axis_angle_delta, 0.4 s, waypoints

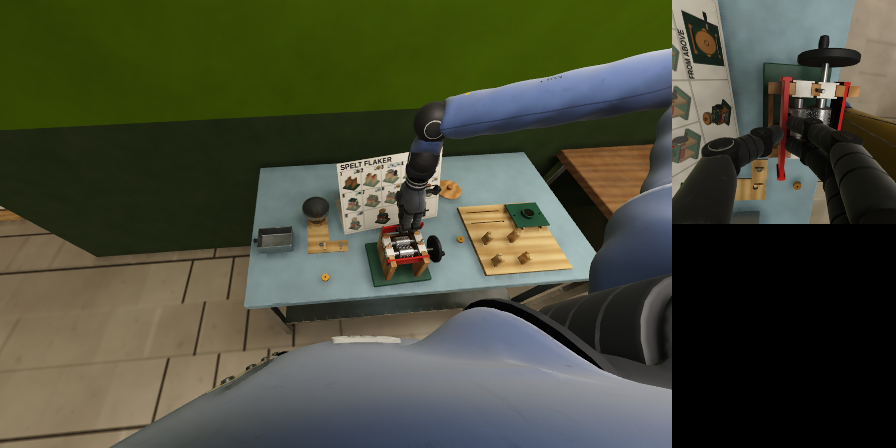R 527 -338 185, -12 1 -99, -99 9 12, 1, tips 0 -12 176, 15 11 178, -15 12 178. Base. Camera 125 -23 895, 53 -11 -84, -20 -98 0

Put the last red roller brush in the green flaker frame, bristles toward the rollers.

position: 0.0 0.0 -0.2; gripper: 0.0; thumb: 0.0 0.8 -0.3; index: 0.0 -0.9 -0.4; middle: 0.0 -0.7 -0.3
base: 0.0 0.0 0.0
